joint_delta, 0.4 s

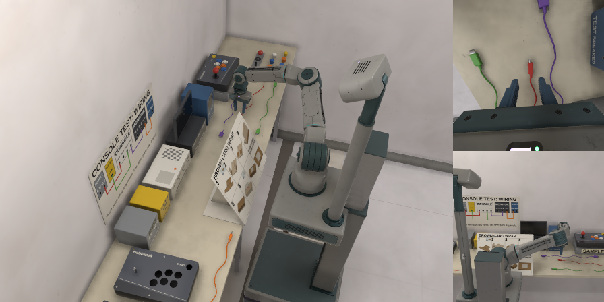R joints -101 -71 -110 83 -68 74 -87, 502 -407 83, -1 0 -100, 100 -10 -1, 36. Torso joints 595. Base. Camera 28 1195 1505, 22 -66 -72, -94 -33 1

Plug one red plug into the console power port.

R499496492501496487501500 T498 B500500500
